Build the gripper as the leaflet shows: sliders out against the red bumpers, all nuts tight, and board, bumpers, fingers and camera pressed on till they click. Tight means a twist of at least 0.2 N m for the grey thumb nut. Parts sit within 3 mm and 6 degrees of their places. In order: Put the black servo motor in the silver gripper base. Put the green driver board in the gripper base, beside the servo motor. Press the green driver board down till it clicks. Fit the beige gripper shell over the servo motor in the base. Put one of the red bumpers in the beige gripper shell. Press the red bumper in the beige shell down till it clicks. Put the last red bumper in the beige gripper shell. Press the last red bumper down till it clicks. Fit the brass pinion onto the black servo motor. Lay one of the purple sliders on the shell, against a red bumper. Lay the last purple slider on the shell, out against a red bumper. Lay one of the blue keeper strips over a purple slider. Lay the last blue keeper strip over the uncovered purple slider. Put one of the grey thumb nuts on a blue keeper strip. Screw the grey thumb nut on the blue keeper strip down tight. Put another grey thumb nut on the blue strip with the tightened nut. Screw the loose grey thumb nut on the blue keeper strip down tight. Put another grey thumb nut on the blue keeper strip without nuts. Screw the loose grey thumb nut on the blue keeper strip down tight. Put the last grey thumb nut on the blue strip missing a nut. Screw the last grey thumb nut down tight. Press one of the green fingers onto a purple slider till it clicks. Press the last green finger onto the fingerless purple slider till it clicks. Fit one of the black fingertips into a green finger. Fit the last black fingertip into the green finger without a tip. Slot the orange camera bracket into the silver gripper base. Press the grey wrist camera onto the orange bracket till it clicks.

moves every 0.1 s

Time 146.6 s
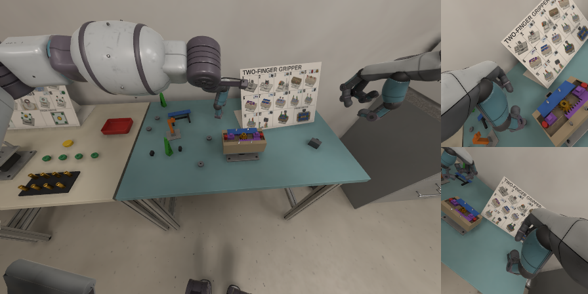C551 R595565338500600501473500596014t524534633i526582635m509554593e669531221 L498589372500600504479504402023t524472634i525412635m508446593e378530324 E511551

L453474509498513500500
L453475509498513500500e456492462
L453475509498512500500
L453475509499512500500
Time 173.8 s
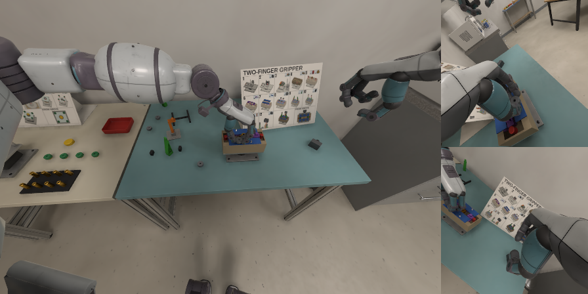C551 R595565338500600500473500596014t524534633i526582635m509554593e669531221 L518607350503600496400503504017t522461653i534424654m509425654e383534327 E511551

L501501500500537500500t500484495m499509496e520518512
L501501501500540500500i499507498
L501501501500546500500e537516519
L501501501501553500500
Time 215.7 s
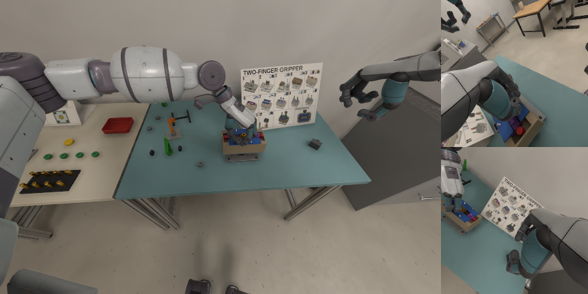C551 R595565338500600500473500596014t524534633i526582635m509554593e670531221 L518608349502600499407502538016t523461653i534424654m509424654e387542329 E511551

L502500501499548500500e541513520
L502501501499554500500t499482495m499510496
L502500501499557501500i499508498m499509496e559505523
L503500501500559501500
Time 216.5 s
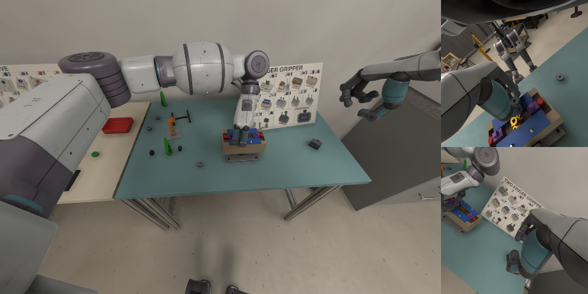C551 R595565337500600500473500596014t524534633i526582635m509554593e669531221 L519608349501600497510503599016t523461653i534424654m508424654e422546342 E511551

hold
Lt498482494i498508497m500509496
Lt498486496i499506498m500507497
Lt500495499i500502499m500502499
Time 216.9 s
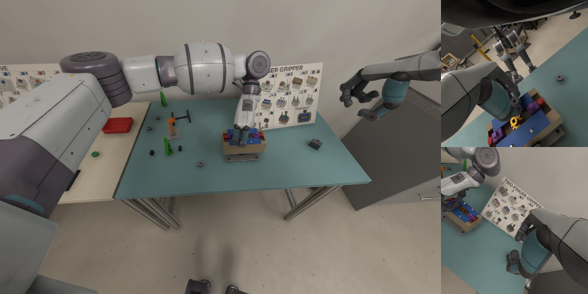C551 R595565337500600500473500596014t524534633i526582635m509554593e670531221 L519608349500600497510503599017t523461653i534424654m509424654e423546343 E511551

L501500500500499500500t500501500i500499500m500499500
hold
L501501500500495500500t500501500i500499500m500499500
L501500499500477500500i500499500m500499500e481501496
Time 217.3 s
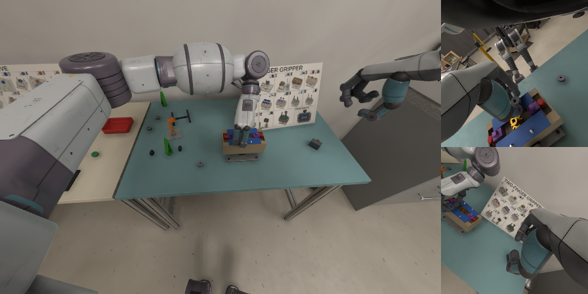C551 R595565337500600500473500596014t524534633i526582635m509554593e669531221 L519608349500600497505503600021t523463653i534422654m509423654e422546342 E511551

L500499499501457500500t499502500i500498500m500497500
L498498500501444500500t499502500i500498500e444500484
L497498500500441499500t500502499i500498500e439498480
L497498500500442499500i500499500
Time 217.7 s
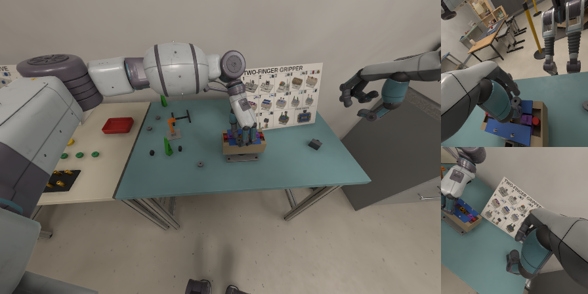C551 R595565338500600500473500596014t524534633i526582635m509554593e670531221 L519607349500600498435501576026t522466653i534420654m509420654e405546337 E511551

L498499499500445498500t500499500i500499500m500499500e446490477
L500498499500451498500t499500500
L500498499501457498500t499500501m500499500
L500500499501462498500i500499500m500499500e474482486
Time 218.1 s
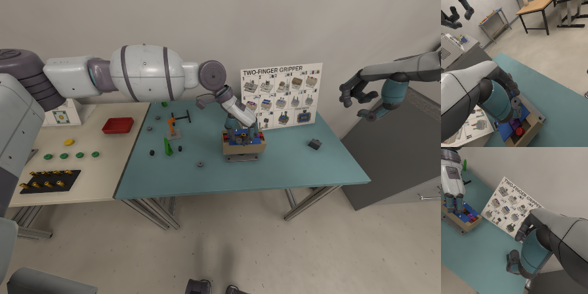C551 R595565338500600500473500596014t524534633i526582635m509554593e670531221 L519607350501600499402501520027t522466653i534419654m509419654e387541330 E511551

L500500499501464499500
L499500499501466499500
L500500499501467499500e488499493
L500500499501468499500e492518495
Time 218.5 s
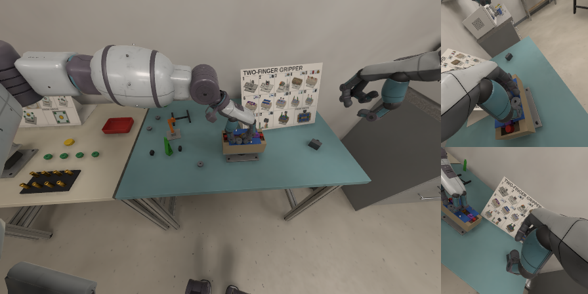C551 R595565338500600500473500596014t524534633i526582635m509554593e669531221 L518607349501600499404501473027t522466653i534418654m509418654e381535326 E511551

L500501499501465500500e497538497
L500501499501462500500e504551499
L501500500502458500500e512547503
L501501500502455500500
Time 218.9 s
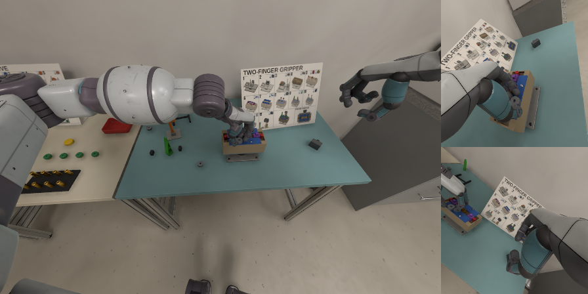C551 R595565337500600500473500596014t524534633i526582635m509554593e670531221 L519607349501600499431500428027t522466653i534418654m509418654e383552326 E511551

L502499501502452500500
L501501500502463501500
L501500500502481501500
hold
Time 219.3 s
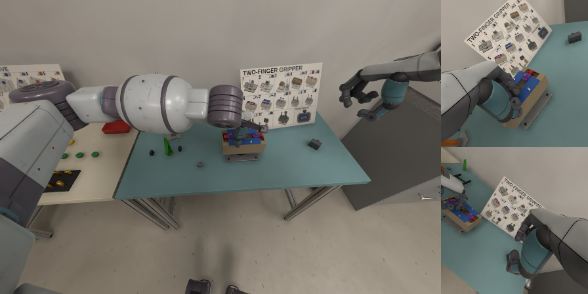C551 R595565338500600500473500596014t524534633i526582635m509554593e669531221 L518608349501600501466501406027t522466653i534418654m509418654e392558330 E511551

hold
hold
hold
Lt500499500
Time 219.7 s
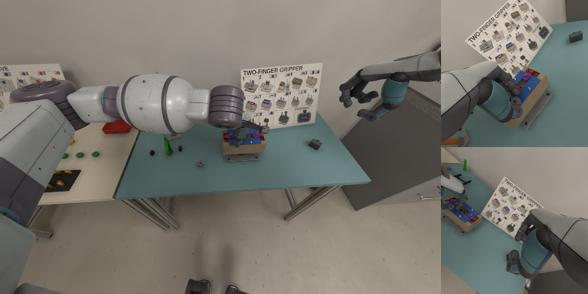C551 R595565338500600500473500596014t524534633i526582635m509554593e670531221 L519608349501600501466501406027t522466653i534418654m509418654e393558331 E511551

Lt500495500i500503500m500503500
Lt500494500i500504500m500505500
L500500500500501500500i500504500
L500500500500504500500t500500499i500504500m500505500
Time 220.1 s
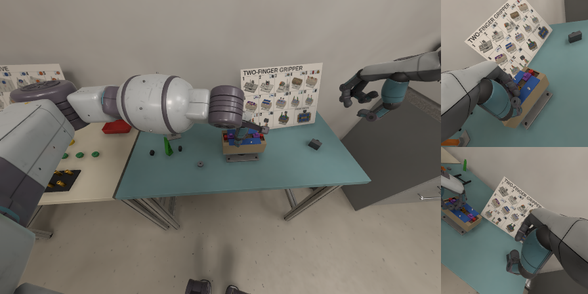C551 R595565338500600500473500596014t524534633i526582635m509554593e670531221 L519608349501600501465501406021t522463654i534422654m509422655e393558331 E511551

L500501501499520500500i500504500m500499500e482492492
L499501501499537500500t500489497i499503499m500504498
L499500501499546500500t501479495i498506498m500508497
L498500500499545499500t502472491i498509496m499512495e475479488
